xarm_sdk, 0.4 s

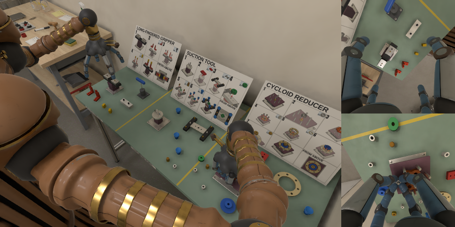R 580 -405 75, 0 -1 -100, 67 -74 1, 10, tips 0 -15 178, 16 0 178, 0 15 178, -14 0 178. L 449 446 214, 0 0 -100, 0 -100 0, 195, tips 0 110 179, 110 0 179, 0 -110 179, -110 0 179. Base. Camera 184 -621 900, 37 57 -73, 81 -59 -6
right.set_servo_cartesian([580.1, -404.7, 75.2, 179.6, 0.0, 42.3])
right.set_gripper_position(43)
right.move_thumb(0.0, -14.6, 178.3)
right.move_index(15.9, 0.0, 178.0)
right.move_middle(0.3, 14.8, 178.3)
right.move_ring(-14.1, 0.0, 178.4)
left.set_servo_cartesian([449.1, 446.1, 214.3, -179.9, 0.0, 0.0])
left.set_gripper_position(850)
left.move_thumb(0.0, 109.8, 178.8)
left.move_index(109.8, 0.0, 178.8)
left.move_middle(0.0, -109.8, 178.8)
left.move_ring(-109.8, 0.0, 178.8)
base.move(0.0, 0.0, 0.0)

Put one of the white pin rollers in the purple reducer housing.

right.set_servo_cartesian([579.0, -403.6, 72.8, 179.7, 0.0, 42.3])
right.set_gripper_position(60)
right.move_thumb(0.0, -17.2, 178.3)
right.move_index(18.2, 0.1, 178.2)
right.move_middle(0.2, 17.3, 178.5)
right.move_ring(-15.3, 0.2, 178.6)
left.set_servo_cartesian([449.2, 446.1, 214.1, -179.9, 0.1, 0.0])
base.move(0.0, 0.2, 0.0)
